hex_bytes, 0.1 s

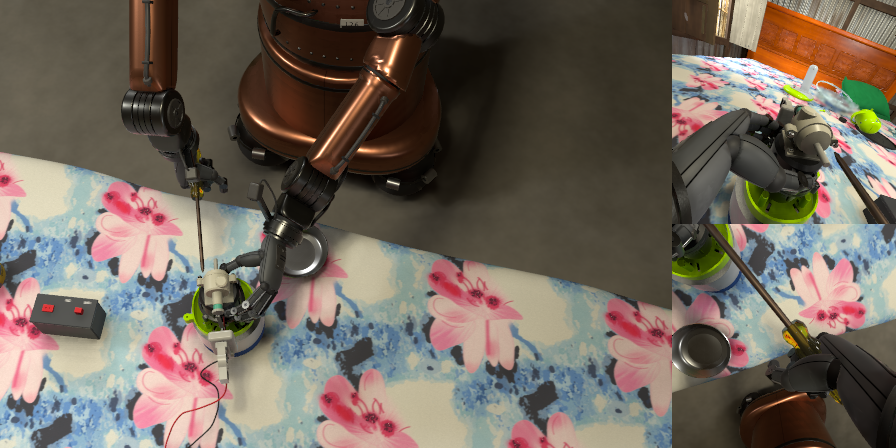R -176 1136 653, 77 63 11, -63 78 -8, 0, tips 26 44 97, 17 33 55, 5 33 55, -8 28 50. L -163 1135 453, -87 34 -35, -37 0 93, 56, tips 12 -4 105, 17 -72 105, 4 -72 106, -11 -76 102. Camera 1273, 1 89 45, 100 -1 0

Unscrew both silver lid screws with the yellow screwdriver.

8047B87FE96A8087F1FFF8008008008008008008008008008008008008008008008008008007E4800800800800800800800800800800800800
